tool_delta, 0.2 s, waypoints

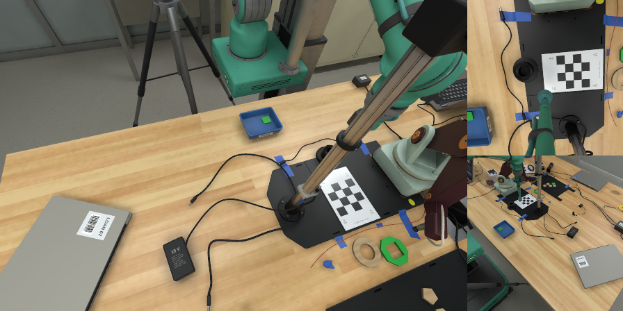R 294 502 303, 0 100 1, 39 1 -92, 40. Camera 594, 4 85 53, 100 -5 0

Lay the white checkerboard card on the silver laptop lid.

R500519534498500499500
